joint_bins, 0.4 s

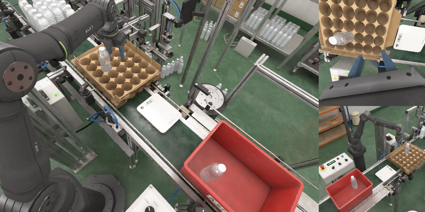R joints -26 33 64 -1 76 3, 581 273 284, 11 3 -99, 39 -92 1, 55. Camera 244 -265 846, 43 30 -85, 69 -72 9

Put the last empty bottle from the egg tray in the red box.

104 155 88 130 139 121 126
